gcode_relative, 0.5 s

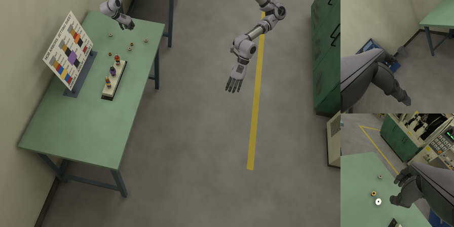R 225 -386 207, 0 0 -100, -57 82 0, 35, tips 14 22 124, 23 72 126, 5 72 125, -11 40 66, -27 38 59. L 406 432 304, 0 0 -100, -100 0 0, 96, tips 15 12 123, 26 -105 124, 5 -106 125, -16 -106 122, -40 -102 103. Base. Camera 1485 502 1677, -46 -19 -87, -43 90 3

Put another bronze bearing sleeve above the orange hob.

T1 G91 G1 X0.0 Y0.0 Z0.0 A0.0 B0.0 C0.0 S35.4
M100 (base) -16.7 12.5 -3.1
